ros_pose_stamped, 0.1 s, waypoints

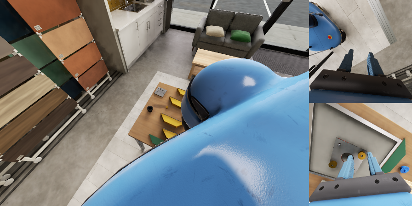R 23 -785 106, 0 0 -100, -51 -86 0, 40. L 90 532 31, 0 0 -100, 38 93 0, 40. Base. Camera 83 -47 854, 41 -36 -84, -66 -75 0
right_pose: {position: {x: 0.0227, y: -0.7851, z: 0.1063}, orientation: {x: 0.965, y: -0.264, z: 0.002, w: 0.001}}
right_gripper: {position: 0.0397}
left_pose: {position: {x: 0.0902, y: 0.5316, z: 0.0312}, orientation: {x: -0.192, y: -0.981, z: -0.001, w: 0.000}}
left_gripper: {position: 0.0401}
base: {forward: 0.0000, left: 0.0000, turn_left: 0.000}

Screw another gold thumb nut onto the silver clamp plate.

right_pose: {position: {x: 0.0750, y: -0.7364, z: 0.1125}, orientation: {x: 0.998, y: -0.061, z: 0.001, w: -0.002}}
right_gripper: {position: 0.0437}
left_pose: {position: {x: 0.0906, y: 0.5322, z: 0.0308}, orientation: {x: -0.197, y: -0.980, z: -0.001, w: 0.002}}
base: {forward: -0.0004, left: -0.0004, turn_left: 0.000}
